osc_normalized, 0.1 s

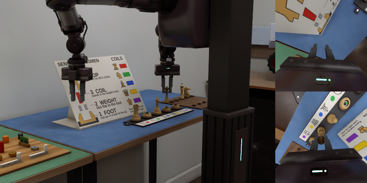R 333 -150 103, 0 0 -100, 61 79 0, 20. L 360 327 126, 0 -1 -100, -87 -50 0, 28. Base. Camera -912 1190 429, 72 -67 -18, -68 -73 0

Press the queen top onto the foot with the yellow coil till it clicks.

[0.000, 0.000, 0.000, 0.000, 0.000, 0.000, 1.00, 0.000, 0.000, 0.000, 0.000, 0.000, 0.000, 0.49, 0.000, 0.000, 0.000]
